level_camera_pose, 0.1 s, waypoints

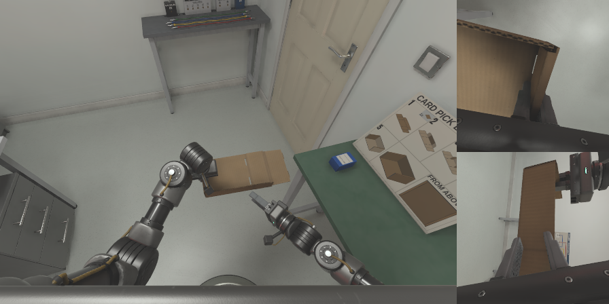R 94 705 319, -68 17 72, -28 -96 -3, 34. L -94 709 400, 0 97 22, -98 4 -17, 9. Base. Head 0 53. Camera 1619, 0 80 60, 100 0 0
R523676330432517572472404497034 L477677350500597522402504483009 B500500500 E500500

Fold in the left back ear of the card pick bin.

R523676329430525567466406499029 L476676353499598521400501492005 E503499
